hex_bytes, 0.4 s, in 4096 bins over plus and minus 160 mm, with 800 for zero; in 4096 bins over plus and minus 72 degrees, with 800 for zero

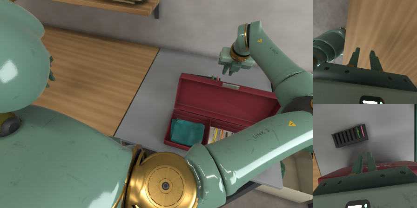R 296 479 553, 7 94 33, 97 2 -25, 15. L -449 529 541, 0 100 -1, 25 1 97, 30. Base. Camera 686, 1 78 62, 100 -1 0

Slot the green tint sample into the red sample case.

A80718CA37FD84A7D3DD8800800800800800800B9B800800800
